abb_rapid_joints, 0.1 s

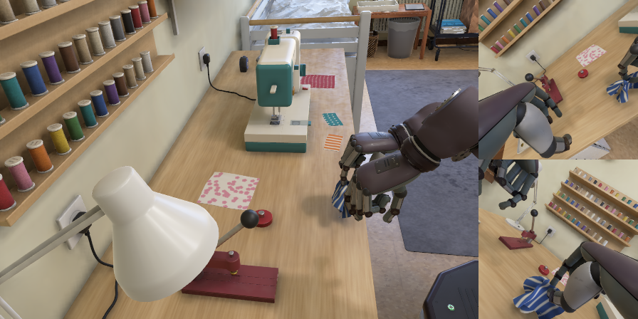R joints -74 65 -45 122 18 -43 20, 608 68 102, 52 16 -84, 81 23 55, 0, tips 15 27 140, 17 41 141, 7 38 65, -9 37 57, -23 35 52. L joints -37 14 -54 128 -135 -4 117, 568 260 165, 0 0 -100, -100 0 0, 20, tips 15 -16 140, 15 -67 140, 6 -35 80, -9 -32 70, -22 -32 62. Torso joints 461. Camera 677 841 674, 20 -81 -55, -98 -19 -8
T_ROB_R: MoveAbsJ [-74.0,64.9,-45.0,121.6,18.2,-42.9,20.4], vmax, fine, tool0;
T_ROB_R: g_MoveTo 0.0;
T_ROB_R: Set_thumb [14.7,26.6,139.7];
T_ROB_R: Set_index [16.8,41.2,140.6];
T_ROB_R: Set_middle [6.5,38.1,65.3];
T_ROB_R: Set_ring [-8.9,36.7,57.0];
T_ROB_R: Set_little [-22.8,35.2,52.2];
T_ROB_L: MoveAbsJ [-37.5,13.7,-53.9,128.1,-134.6,-3.9,117.3], vmax, fine, tool0;
T_ROB_L: g_MoveTo 19.8;
T_ROB_L: Set_thumb [14.7,-16.3,139.5];
T_ROB_L: Set_index [14.9,-67.3,140.4];
T_ROB_L: Set_middle [6.1,-34.9,79.9];
T_ROB_L: Set_ring [-8.5,-32.3,69.9];
T_ROB_L: Set_little [-22.2,-31.9,62.4];
Set_torso [461.3];

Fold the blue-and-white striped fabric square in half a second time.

T_ROB_R: MoveAbsJ [-84.0,76.4,-50.2,114.8,46.1,-33.8,13.9], vmax, fine, tool0;
T_ROB_R: Set_thumb [16.2,37.5,136.8];
T_ROB_R: Set_index [17.8,31.6,136.0];
T_ROB_R: Set_middle [6.5,38.1,65.1];
T_ROB_R: Set_ring [-8.8,36.7,57.0];
T_ROB_R: Set_little [-23.1,34.6,52.3];
T_ROB_L: MoveAbsJ [-37.4,13.6,-53.8,128.1,-134.6,-3.8,117.3], vmax, fine, tool0;
T_ROB_L: g_MoveTo 19.7;
T_ROB_L: Set_thumb [14.8,-16.2,139.6];
T_ROB_L: Set_index [14.8,-67.1,140.4];
T_ROB_L: Set_middle [6.1,-34.9,80.0];
T_ROB_L: Set_ring [-8.6,-32.6,69.9];
